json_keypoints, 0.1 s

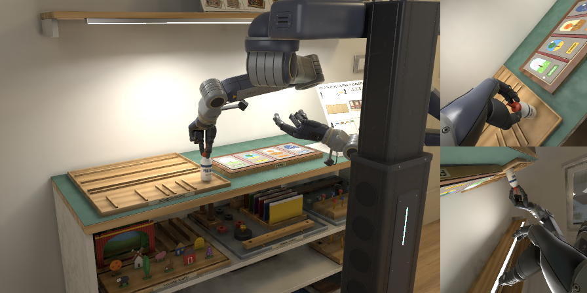R 340 -82 1043, 86 0 51, 4 100 -7, 89, tips 14 -5 125, 24 98 125, 6 99 125, -10 40 66, -22 39 59. L 403 207 946, 1 4 -100, -96 27 0, 17, tips 15 -30 124, 25 -62 126, 7 -63 125, -10 -43 56, -22 -42 51. Base. Camera -711 851 1337, 82 -51 -28, -53 -85 -1
{"right": {"points": [236.8, -81.4, 981.9, 337.4, -135.8, 1047.3, 342.2, -27.5, 1039.7], "thumb": [14.5, -5.2, 124.7], "index": [23.7, 98.1, 125.3], "middle": [6.4, 98.8, 125.4], "ring": [-10.1, 40.2, 65.7], "little": [-21.6, 39.0, 59.3]}, "left": {"points": [401.7, 201.9, 1065.7, 385.4, 212.0, 945.8, 421.2, 202.0, 945.8], "thumb": [15.0, -30.3, 124.0], "index": [24.7, -62.0, 125.6], "middle": [6.5, -62.7, 125.3], "ring": [-10.3, -42.7, 55.8], "little": [-21.8, -41.8, 50.9]}, "base": [0.0, 0.0, 0.000]}

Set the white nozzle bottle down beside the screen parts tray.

{"right": {"points": [236.8, -81.6, 981.9, 337.4, -135.9, 1047.2, 342.2, -27.7, 1039.7], "index": [23.6, 97.6, 125.4], "middle": [6.3, 98.9, 125.7], "little": [-21.3, 39.0, 58.9]}, "left": {"points": [401.4, 201.8, 1063.3, 392.0, 210.0, 943.4, 413.9, 203.9, 943.4], "thumb": [15.9, -39.3, 122.2], "index": [23.7, -57.1, 124.3], "middle": [6.2, -58.2, 123.6], "ring": [-9.7, -42.2, 55.6], "little": [-21.4, -41.8, 50.8]}, "base": [-0.1, 0.0, 0.000]}
